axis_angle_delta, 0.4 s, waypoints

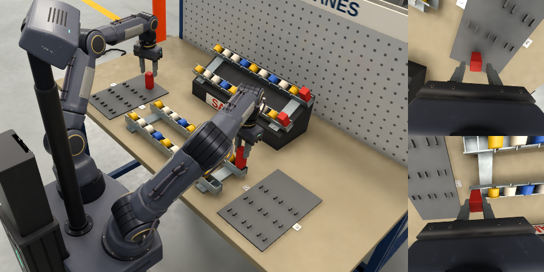R 478 -212 110, 0 0 -100, -1 100 0, 27. L 553 406 88, 0 0 -100, -37 93 0, 48. Base. Camera -319 -851 1025, 53 55 -65, 74 -67 4

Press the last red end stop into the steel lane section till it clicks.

right position: 0.0 0.0 -1.2; rotation: 0.25 -0.93 -0.28 0.1; gripper: 0.0
left position: 0.0 0.0 -1.6; rotation: -0.02 -0.16 0.99 0.5
base: 0.0 0.0 0.0
